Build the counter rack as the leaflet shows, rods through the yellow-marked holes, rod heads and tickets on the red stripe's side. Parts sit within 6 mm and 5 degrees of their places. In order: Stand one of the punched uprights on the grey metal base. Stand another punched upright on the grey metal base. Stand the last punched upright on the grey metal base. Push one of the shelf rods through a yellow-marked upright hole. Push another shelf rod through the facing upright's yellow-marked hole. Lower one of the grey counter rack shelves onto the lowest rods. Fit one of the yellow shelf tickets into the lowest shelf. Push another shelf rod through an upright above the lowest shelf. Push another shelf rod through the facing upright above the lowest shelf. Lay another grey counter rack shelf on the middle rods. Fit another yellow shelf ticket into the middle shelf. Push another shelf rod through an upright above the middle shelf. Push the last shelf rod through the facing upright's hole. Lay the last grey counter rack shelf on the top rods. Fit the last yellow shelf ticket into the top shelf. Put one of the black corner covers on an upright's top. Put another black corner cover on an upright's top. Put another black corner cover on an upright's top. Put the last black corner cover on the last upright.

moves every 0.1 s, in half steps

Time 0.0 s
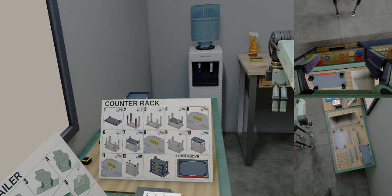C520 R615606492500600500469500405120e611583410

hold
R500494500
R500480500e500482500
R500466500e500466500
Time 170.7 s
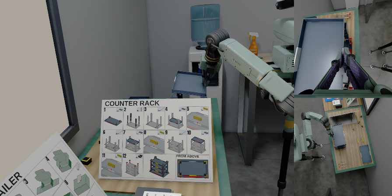C520 R559594549492583556597519485003e615591458

R500506494
R500506494
R499508496
R500508500
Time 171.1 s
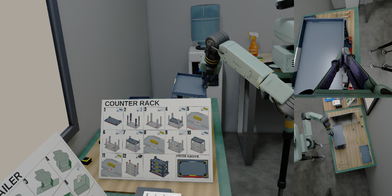C520 R558596548492583556597519485003e615593458

R505506502
R508506503
R508504503
R505506502
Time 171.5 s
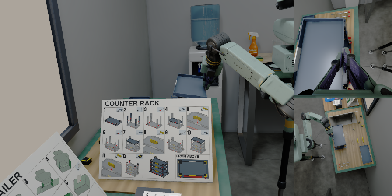C520 R560598549492583556597519485003e616594457

R503508501
R499508498
R498508494
R499508492
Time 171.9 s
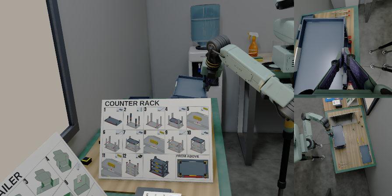C520 R560600549492583556597519485003e617595457

R500508494
R501508497
R502506499
hold
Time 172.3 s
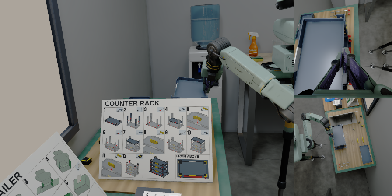C520 R560602548492583556597519485003e617597457

R500500500
hold
R500498500
R500508500500500500500
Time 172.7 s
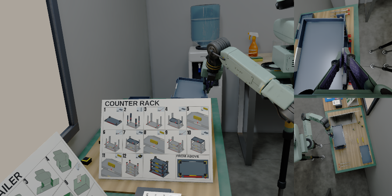C520 R560602548492583556597519485003e617597456

R498528501497500497500
R496546501495500493500e496506501
R496552501496500489500e494504502
R496552501496500489500
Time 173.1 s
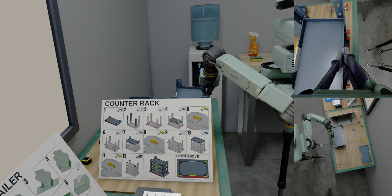C520 R559613548499585553598511484003e616599457

R496550501494500491500
R498542501495500493500
R498526501497500497500
R500514500
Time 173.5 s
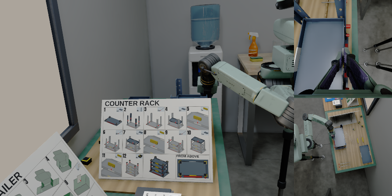C520 R559621549503586550598506484003e614601457

hold
hold
hold
R500500500500500500500
R500502500
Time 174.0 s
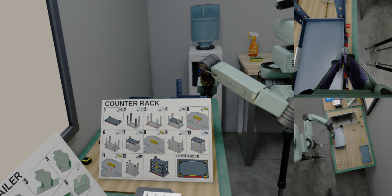C520 R559621549504586550599505484003e614601457

R500504500
R500508500
R500510500
R500498500
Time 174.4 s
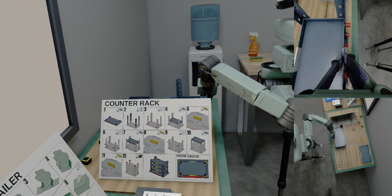C520 R559622549503586550599506484003e614602457

hold
hold
hold
hold
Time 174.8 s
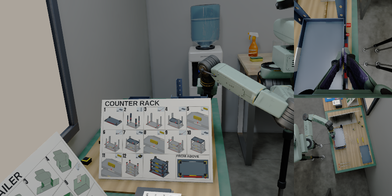C520 R559622549504586550599505484003e614602457

hold
hold
R500498500501500502514
R500500500500500500506
hold
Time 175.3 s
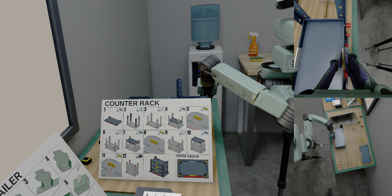C520 R559622549504586551598505484011e614602457

hold
hold
R499486492
R497466482499500498500
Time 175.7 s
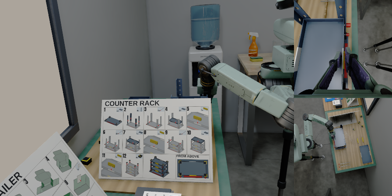C520 R559621548504586550598505484012e614602457

R487450479498502490500
R475442486493506477512
R452442504490510465500
R432452523487510458500
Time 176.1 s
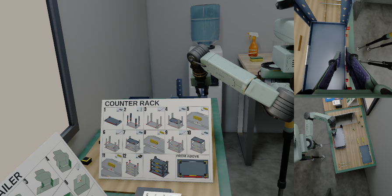C520 R553609546519586547597489480017e603591462

R417470540485510463500
R409494554485508480500
R404508560486506491500e401472591
R401518564486504497500e411476596
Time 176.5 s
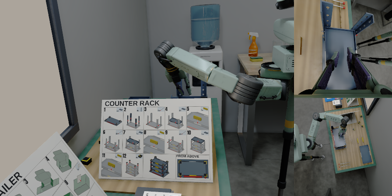C520 R533606556539585536592468476024e577582481

R401522564487504501500
R399522564488504503500
R402528561487504505500
R403536558485502510500
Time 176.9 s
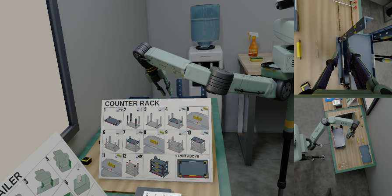C520 R512610569540588527591466476024e560581505

R405552549481500518500
R412566538481500527500
R414578532479500534500
R417582529479500539500
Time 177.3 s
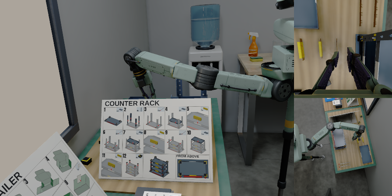C520 R492624578525596514595478480024e553583523

R422578525481500538500
R433566520485500532500
R452548515488500524500
R471530509493500516500
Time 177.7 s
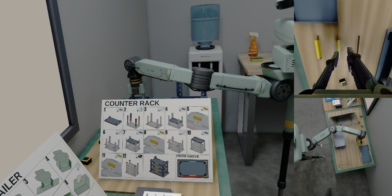C520 R478637582504600502598497481024e550586530

R485516506497500510500
hold
hold
R499500498
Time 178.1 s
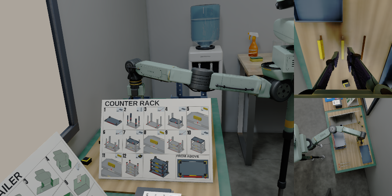C520 R476640583500600501598500481024e550587531

hold
hold
hold
Re502482506
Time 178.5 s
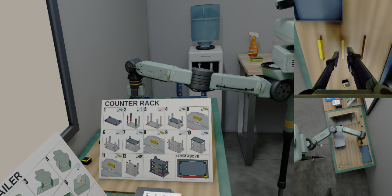C520 R476639582500600501598500481024e550587530

Re506464510
Re510456513
Re510458515
Re510458520
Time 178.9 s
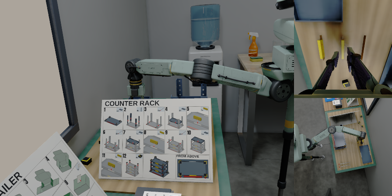C520 R476640582500600501598500481024e552578533

Re511460522
Re512464523
Re512466525
Re511468528
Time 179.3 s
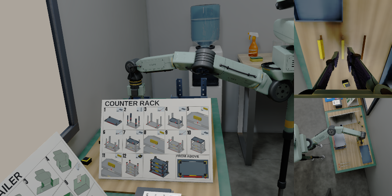C520 R476640582500600501598500481024e555570538

Re512470530
Re513474532
Re510478530
hold
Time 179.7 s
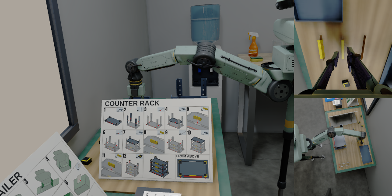C520 R476640582500600501598500481024e558564545

hold
hold
R500516500498500501495
R500532500e491518488
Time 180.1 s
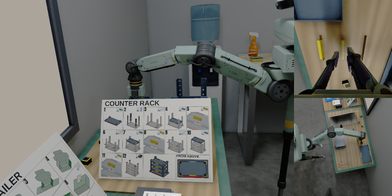C520 R476642583499600500598501481022e558564545

R500538500e486526482
R499534498e486524482
R500526500500500500500e488520487
R500520500e493514492
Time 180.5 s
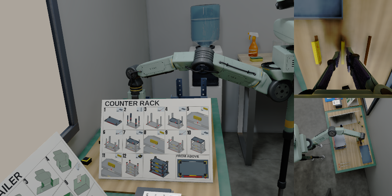C520 R476648583500600500598500481019e555569541

R500514500e495510493
R500506500e495508493
R500502500
hold
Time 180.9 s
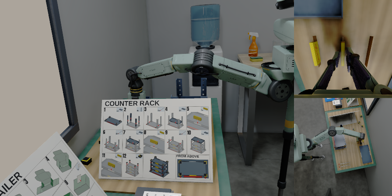C520 R476650582500600500598500481019e554571540

hold
R501500502500500500481
hold
hold
hold
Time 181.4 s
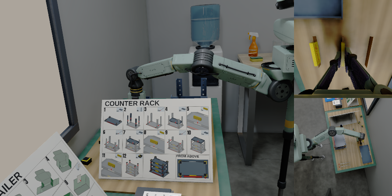C520 R476650583500600500598500481009e554571540

hold
hold
hold
hold
R502474499e501498491
